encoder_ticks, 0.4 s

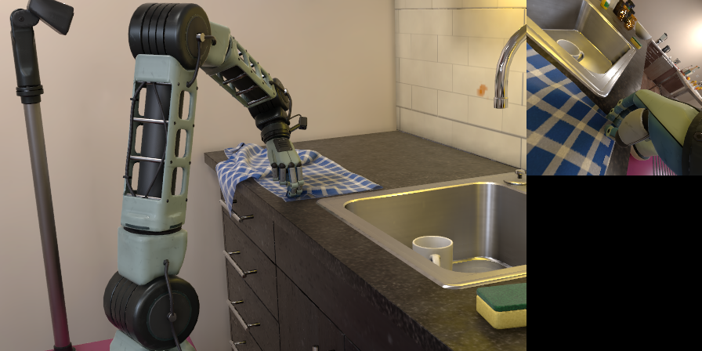R joints -20 7 27 113 -27 90 145, 611 162 925, 0 1 -100, -1 -100 -1, 3, tips 14 35 102, 19 51 104, 5 49 103, -8 34 49, -18 35 44. Camera 120 -1283 1328, 28 93 -23, 95 -30 -6
1818,2130,2353,3329,1743,3073,3699,3,14,35,102,19,51,104,5,49,103,-8,34,49,-18,35,44

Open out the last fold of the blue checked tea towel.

1821,2125,2351,3334,1743,3070,3695,0,14,41,101,19,46,103,5,44,103,-9,36,47,-18,36,43
